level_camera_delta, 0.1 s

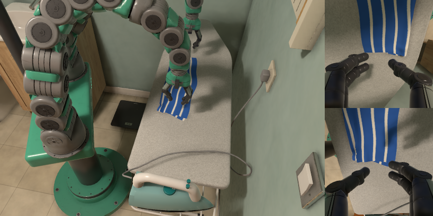R 61 749 700, 0 100 0, 98 0 -20, 36, tips 0 -26 145, 12 26 146, -12 27 147. L 137 749 1084, -1 100 0, -98 -1 19, 37, tips 0 27 146, 12 -28 147, -12 -27 147. Camera 1721, 0 75 66, 100 0 0

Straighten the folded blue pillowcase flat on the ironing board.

R508531510501500500489t500502500i500497500m500496500 L502529481500500500488t500497500i500504500m500504500
